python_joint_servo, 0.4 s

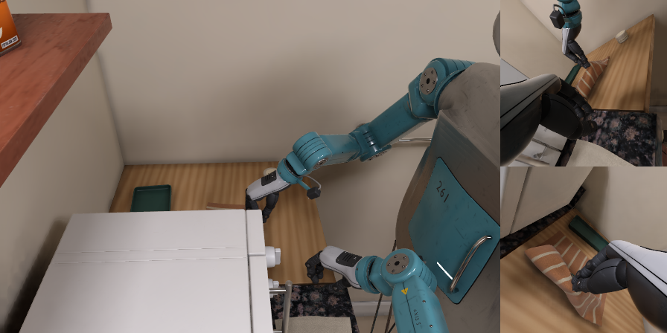R joints 11 35 -23 126 12 -87 43, 423 -246 998, 3 0 -100, 99 -14 3, 0, tips 15 42 126, 23 47 125, 6 51 127. L joints 64 28 -104 128 6 -60 71, 316 -39 1000, 16 -19 -97, -63 73 -25, 18, tips 15 -31 125, 21 -63 126, 4 -63 125. Torso joints 441. Base. Camera 542 472 1704, -10 -79 -60, -99 13 0
right.servo_j([0.198, 0.611, -0.400, 2.204, 0.201, -1.515, 0.756])
right.gripper.move(0.000)
right.move_thumb(0.015, 0.042, 0.126)
right.move_index(0.023, 0.047, 0.125)
right.move_middle(0.006, 0.051, 0.127)
left.servo_j([1.125, 0.490, -1.820, 2.235, 0.098, -1.048, 1.238])
left.gripper.move(0.018)
left.move_thumb(0.015, -0.031, 0.125)
left.move_index(0.021, -0.063, 0.126)
left.move_middle(0.004, -0.063, 0.125)
torso.move(0.441)
base.move(0.000, 0.000, 0.000)

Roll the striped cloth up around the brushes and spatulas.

right.servo_j([0.099, 0.636, -0.396, 2.276, 0.162, -1.495, 0.784])
right.move_thumb(0.017, 0.067, 0.116)
right.move_index(0.019, 0.034, 0.119)
right.move_middle(0.005, 0.040, 0.121)
left.move_middle(0.004, -0.064, 0.125)
